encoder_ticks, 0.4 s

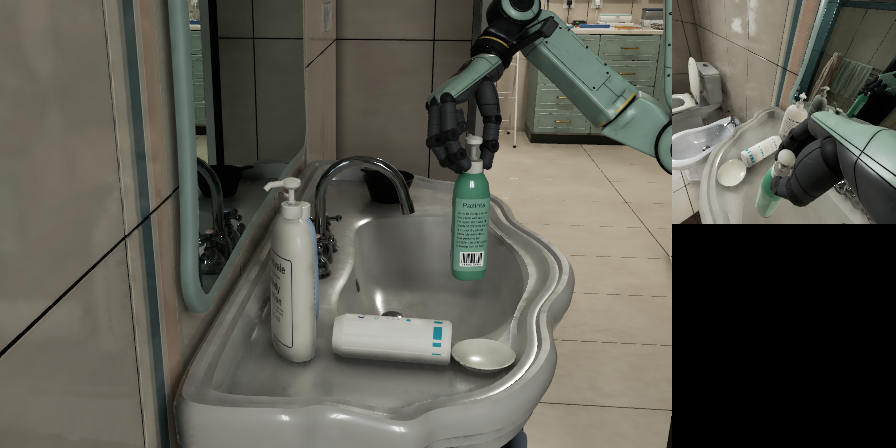R joints 13 -14 144 40 -107 -13, 359 98 255, -18 32 -93, 89 46 -1, 21, tips 19 35 148, 31 76 149, 7 76 150, -14 52 68. Torso joints 793. Camera 436 1251 548, 11 -94 -33, -99 -11 0
2193,1892,3691,2498,834,1900,21,19,35,148,31,76,149,7,76,150,-14,52,68,793

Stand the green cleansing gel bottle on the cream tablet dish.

1979,1914,3656,2464,885,1935,7,21,50,145,30,70,147,7,68,147,-14,52,68,793
